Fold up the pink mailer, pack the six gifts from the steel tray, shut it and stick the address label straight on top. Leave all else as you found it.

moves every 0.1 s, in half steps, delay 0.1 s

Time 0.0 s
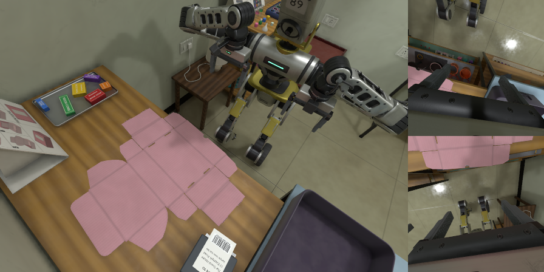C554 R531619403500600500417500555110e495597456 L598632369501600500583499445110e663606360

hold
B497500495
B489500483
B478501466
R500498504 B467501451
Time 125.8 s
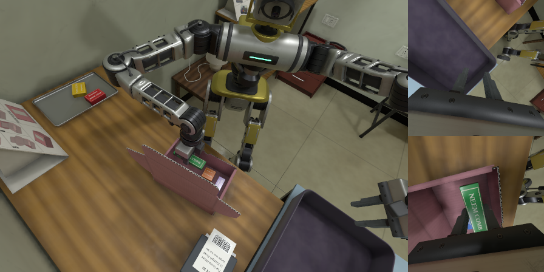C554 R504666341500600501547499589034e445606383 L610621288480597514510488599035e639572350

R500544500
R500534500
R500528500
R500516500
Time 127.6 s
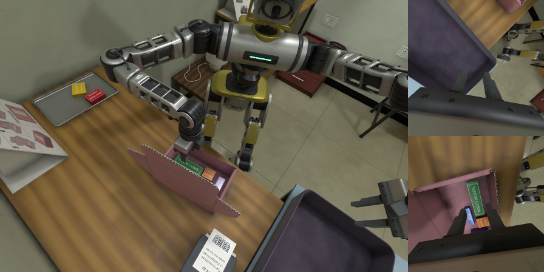C554 R502655342500600500547500588045e444602384 L610621288480597514510488599035e639572350

R403486564500514500500
R396502570500516500500
R396504568502516500500
R395504566502516500500
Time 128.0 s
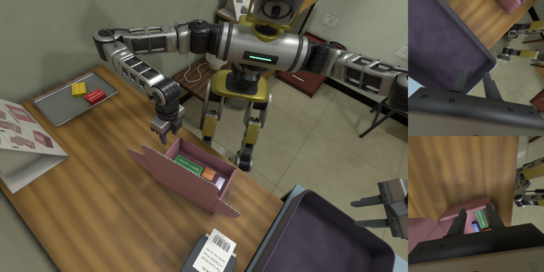C554 R482651355500600500556500583045e433599404 L610621288480597514510488599035e639572350

R396504568502516500500
R396502570500516502500
R398502568500516502500
R398500568500516500500e517490612
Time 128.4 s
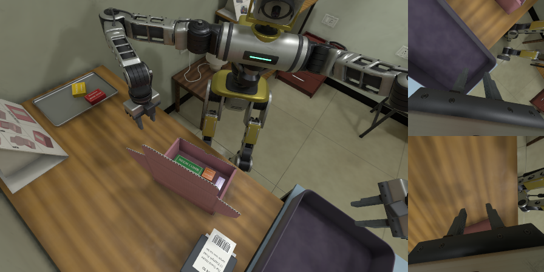C554 R460652370500600500566500575045e429597432 L610621288480597514510488599035e639572350

R398500568502516500500e522496602
R398502568502516500500
R400506568500516502500
R398510568500516502500
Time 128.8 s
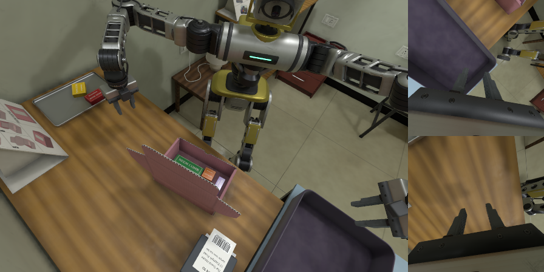C554 R438652384501600501574499567045e434595454 L610621288480597514510488599035e639572350

R398514568502516502500e525498551
R397516566500516500500
R397516566500516500500
R398516568500514502500
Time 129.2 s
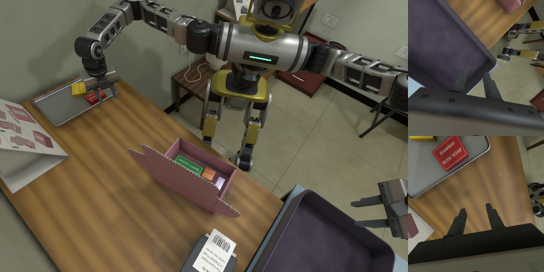C554 R416655399501600500582499558045e439594466 L610621288480597514510488599035e639572350

R397516566500514502500e504506508
R397518566500516502500e498510498
R397518564500516500500e490506484
R397518564502516500500e485508476
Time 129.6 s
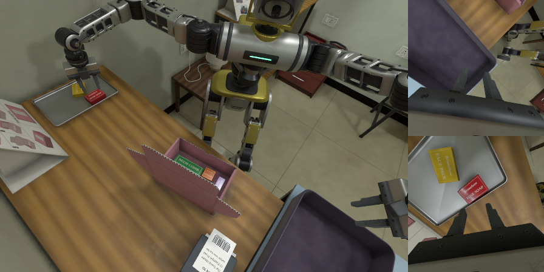C554 R394659413501600500588499548045e441595468 L610621288480597514510488599035e639572350

R401516562502516502500
R407514558500514502500
R433510544500510502500
R468506517
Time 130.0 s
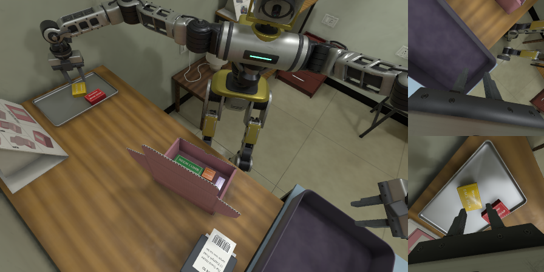C554 R374662427501600500592499538045e437596461 L610621288480597514510488599035e639572350

R492502500
hold
hold
hold
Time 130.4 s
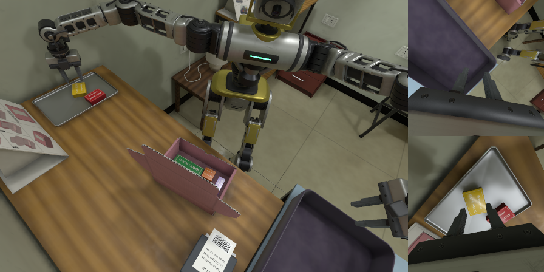C554 R372663428500600501593499538045e436596459 L610621288480597514510488599035e639572350

hold
R500500498
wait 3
R500528500500500500524
R500554500
R500556498
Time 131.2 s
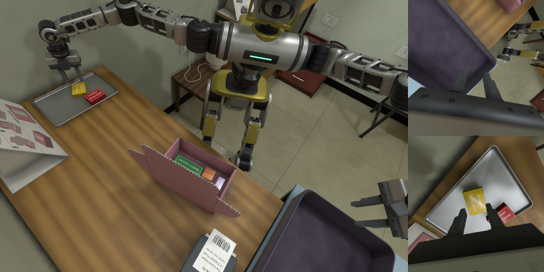C554 R372665428500600501593499537047e435597458 L610621288480597514510488599035e639572350

R500546500
R500538500e496514490
R500530500
R500518500
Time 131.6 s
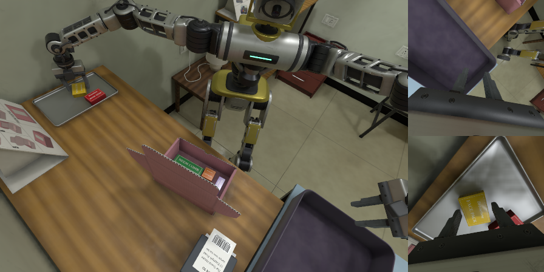C554 R372675427500600501593499538069e434599455 L610621288480597514510488599035e639572350

hold
hold
hold
R500500500500500500480
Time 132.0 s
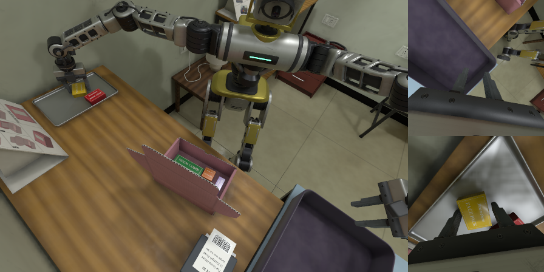C554 R372678427500600501593500538069e434600455 L610621288480597514510488599035e639572350

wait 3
R500500500500500500492
hold
hold
R502446500
R508398494500496500500
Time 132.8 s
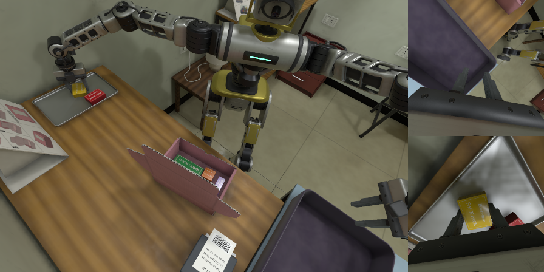C554 R372678427500600500593499538054e434600455 L610621288480597514510488599035e639572350

R535398471500480500500e517480538
R567432444500464500500e519490538
R586462426500454500500
R598478422502448498500
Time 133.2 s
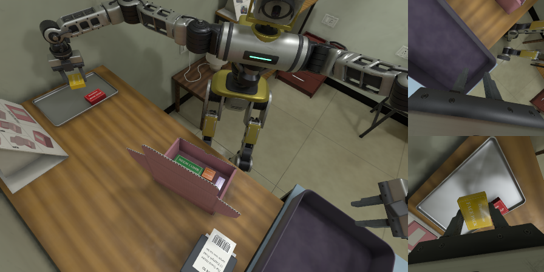C554 R379659421500600500587500550054e438596463 L610621288480597514510488599035e639572350

R600484416500446498500
R600488416500444498500e498500496
R602488416500444498500e492508486
R602486414500446498500
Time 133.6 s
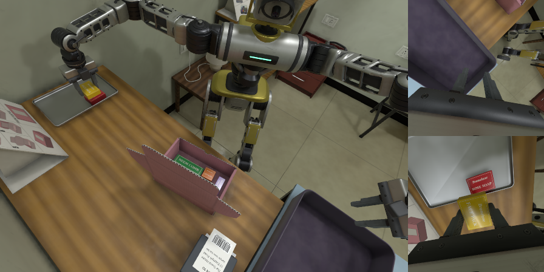C554 R399655404499600501561500579054e439594464 L610621288480597514510488599035e639572350

R600488416500446498500
R600492418500446498500
R600492418500446498500
R600494418500446498500
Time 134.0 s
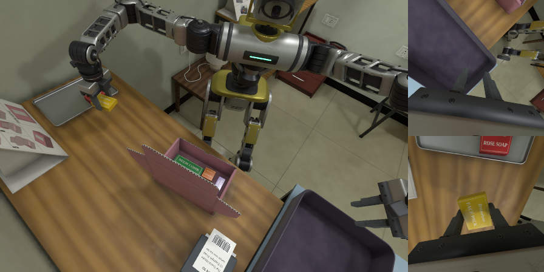C554 R420653387499600501526500597054e435595457 L610621288480597514510488599035e639572350

R600496418500446500500
R600498418500446500500
R600498418500446500500
R600500418500446498500
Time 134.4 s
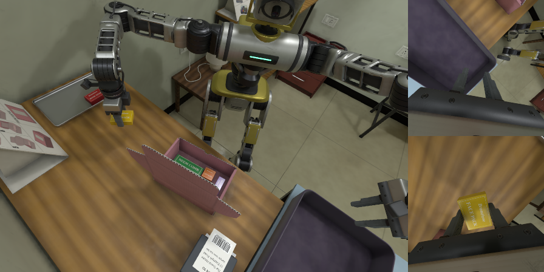C554 R442652369499600501486499599054e430596440 L610621288480597514510488599035e639572350

R600502418498446498500
R600502418498446498500e511508382
R600500420500446500500e521500379
R598500418500448500500
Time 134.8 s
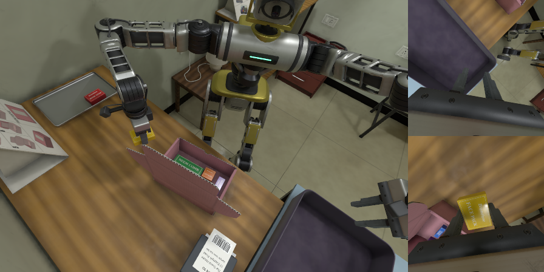C554 R464652352500600501448499585054e430599415 L610621288480597514510488599035e639572350

R598500418498448500500
R594502422498448500500
R577512436498458500500
R555520455500470498500
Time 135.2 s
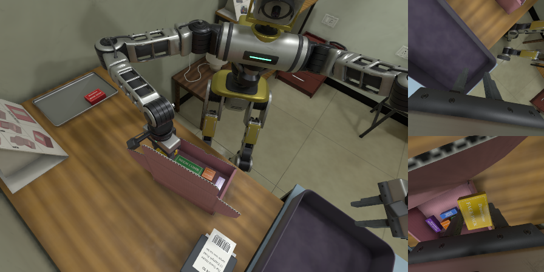C554 R484652334499600500419499559054e440599390 L610621288480597514510488599035e639572350

R528516477500484498500
R508506492
hold
hold
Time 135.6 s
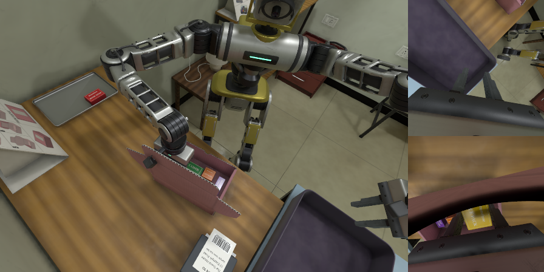C554 R492655328500600500411499547054e445601382 L610621288480597514510488599035e639572350

hold
hold
hold
R500498502
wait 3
R500530500
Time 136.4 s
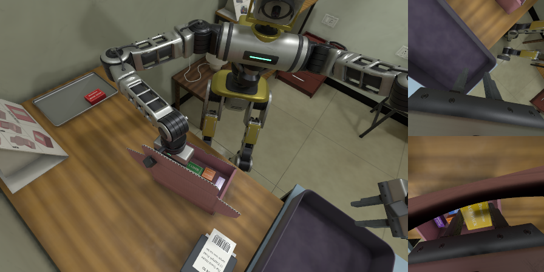C554 R492655328500600500412500547054e445601383 L610621288480597514510488599035e639572350

R500560500
R500574500
R500568498
R500556500
